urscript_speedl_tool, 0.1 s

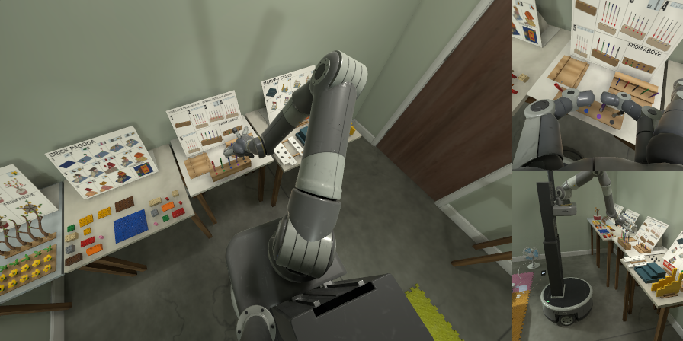R -129 810 655, -57 64 51, 67 0 74, 9, tips 0 -17 158, 30 125 157, 0 15 160, -30 125 157. Base. Head -20 58. Camera 1809, 0 85 53, 100 0 0

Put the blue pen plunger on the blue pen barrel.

speedl(in_tool([-0.017, 0.019, -0.007, 0.16, -0.50, -0.15]), a=5)
rq_move(240)
set_thumb([0.000, 0.000, 0.000])
set_index([0.000, 0.000, 0.000])
set_middle([0.000, 0.000, 0.000])
set_ring([0.000, 0.000, 0.000])
set_base([0.000, 0.000, 0.00])
set_head([0.00, 0.00])
